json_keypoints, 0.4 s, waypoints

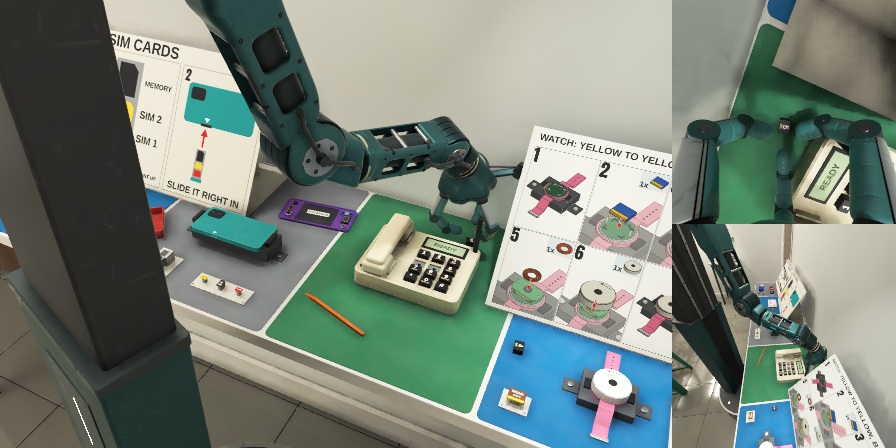R 532 -81 30, 14 -15 -98, -97 -24 -10, 30, tips 0 -23 137, 20 12 137, -20 12 137. Base. Camera -268 -554 734, 55 57 -61, 72 -69 0
{"arm": {"points": [515.9, -63.3, 147.7, 556.3, -75.2, 32.6, 507.9, -87.2, 27.7], "thumb": [0.0, -23.1, 136.6], "index": [20.3, 11.7, 136.6], "middle": [-20.3, 11.7, 136.8]}, "base": [0.0, 0.0, 0.000]}

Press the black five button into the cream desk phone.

{"arm": {"points": [515.2, -64.8, 137.6, 556.4, -76.9, 22.7, 507.3, -89.2, 17.7], "thumb": [0.0, -22.6, 135.9], "index": [20.3, 12.1, 136.8], "middle": [-20.8, 11.5, 136.9]}, "base": [0.1, 0.0, 0.000]}
